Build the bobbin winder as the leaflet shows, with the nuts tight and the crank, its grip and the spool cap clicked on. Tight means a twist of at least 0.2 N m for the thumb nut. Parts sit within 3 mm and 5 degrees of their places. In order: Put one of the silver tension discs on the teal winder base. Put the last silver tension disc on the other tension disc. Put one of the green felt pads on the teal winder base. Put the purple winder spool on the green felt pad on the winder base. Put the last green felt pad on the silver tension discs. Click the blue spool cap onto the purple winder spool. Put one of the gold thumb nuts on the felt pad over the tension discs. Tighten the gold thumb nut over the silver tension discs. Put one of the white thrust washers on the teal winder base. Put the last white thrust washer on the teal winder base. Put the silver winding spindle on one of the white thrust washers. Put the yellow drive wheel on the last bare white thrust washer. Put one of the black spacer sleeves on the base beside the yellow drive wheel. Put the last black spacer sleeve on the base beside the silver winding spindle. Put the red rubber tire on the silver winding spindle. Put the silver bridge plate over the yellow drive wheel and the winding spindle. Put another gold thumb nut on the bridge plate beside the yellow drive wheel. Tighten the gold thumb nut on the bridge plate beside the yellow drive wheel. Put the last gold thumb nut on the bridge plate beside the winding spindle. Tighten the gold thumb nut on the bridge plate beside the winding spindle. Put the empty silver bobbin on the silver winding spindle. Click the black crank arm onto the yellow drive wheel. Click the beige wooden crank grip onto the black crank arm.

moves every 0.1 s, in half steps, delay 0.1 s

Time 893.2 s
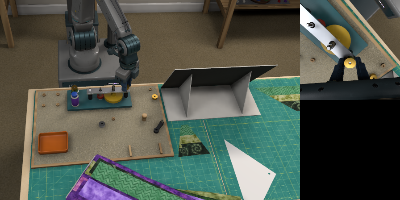C548 R494786519498600503552498586026e447685581

hold
hold
R500502500500492500500
R500502500500452500500
R500500500500410500500
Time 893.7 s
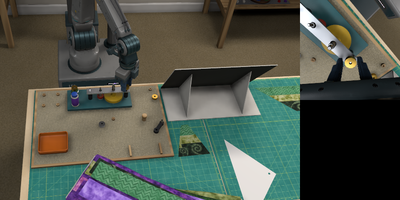C548 R494786519498600503547498588032e447685581

R500500500500390500500
R500500500500386500500
R500500500500384500500
R502500501500384500500
R502500501500384500500
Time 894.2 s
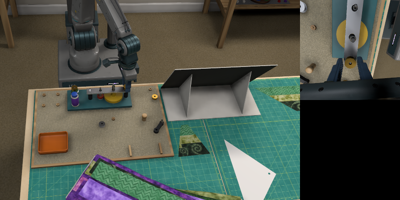C548 R495786520496600500450498587032e447685581

R500500500500384500500
R500500500500384500500
R499498502500384500500
R499500502500384500500
R500500500500384500500
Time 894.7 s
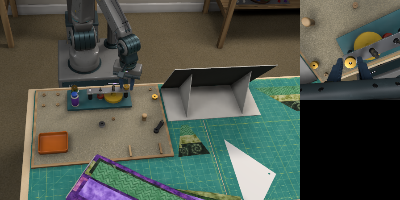C548 R494786521498600497400498509032e447685581

R500500500500384500500
R500500500500384500500
R500500500500386500500
R498500499500386500500
R499498497500384500500
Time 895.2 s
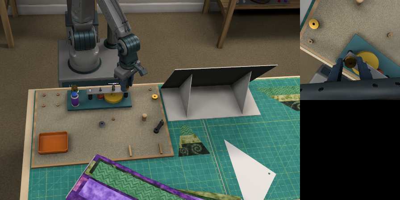C548 R493786522502600497452498413032e446685581

R500498500499384502500
R500500500499384502500
R500502500500384500500
R498502499500384500500
R500500500500384500500
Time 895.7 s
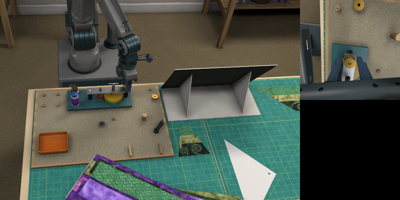C548 R492786521503600500543498410032e447685581

R500498500500384500500
R500500500500384500500
R500500500500386500500
R499500502500392500500
R500500500500432500500
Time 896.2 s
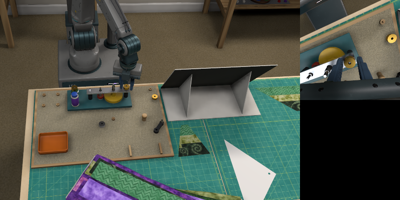C548 R493786519502600503600499493032e447685581

R500500500500474500500
hold
hold
R498500499500500500483
hold
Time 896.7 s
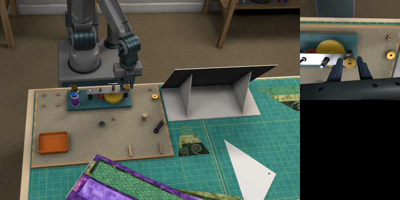C548 R493786519501600503597499524031e447685581

R500500500
hold
R500500500500508500500
R500500500500548500500
R500500500500590500500
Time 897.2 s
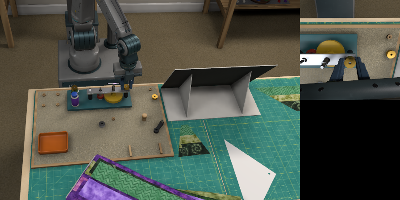C548 R493786519501600503599499511025e447685581

R500500500500612500500
R500500500500616500500
R500500500500616500500
R500498500500614500500
R500498500500614500500
